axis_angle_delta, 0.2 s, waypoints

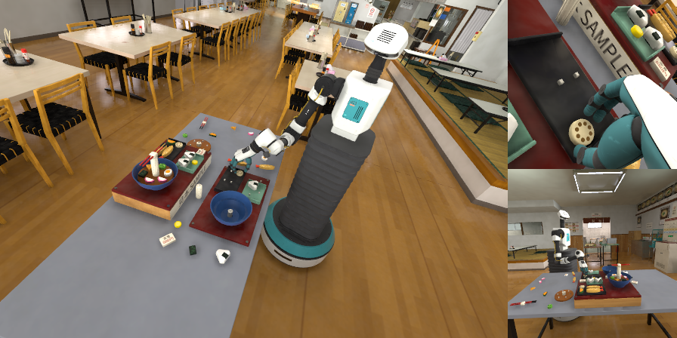R 435 -371 814, 0 0 -100, 66 -75 0, 38, tips 15 19 124, 23 71 125, 6 71 125, -10 43 55, -22 42 50. Base. Camera 1259 35 1602, -71 -29 -64, -50 85 17

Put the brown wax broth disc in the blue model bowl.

position: 0.0 0.0 1.0; rotation: -0.71 0.64 -0.31 0.2; gripper: 4.0; thumb: 0.0 -0.1 0.0; index: 0.0 0.2 0.0; middle: 0.0 0.3 0.0; ring: 0.0 -0.2 0.4; little: 0.0 -0.1 0.3
base: 0.0 0.0 0.0
